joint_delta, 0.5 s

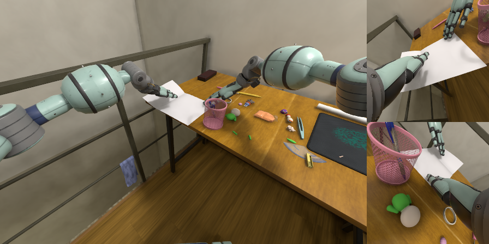R joints 103 27 -124 50 -37 58 121, 694 -228 742, -5 -11 -99, 43 90 -12, 29, tips 55 104 74, 27 143 97, 5 154 102, -17 145 98. L joints 83 26 -77 78 67 -62 24, 682 69 761, 1 0 -100, -87 49 -1, 29, tips 55 -104 74, 27 -144 97, 5 -153 102, -18 -144 99. Torso joints 167. Camera 131 -4 1124, 78 -3 -63, -4 -100 0

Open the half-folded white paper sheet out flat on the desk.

R498493495492497507503498t501500500i500500500m499496504r500499501 L517329515222545523357499t500500500i500501500m500500499r500499498
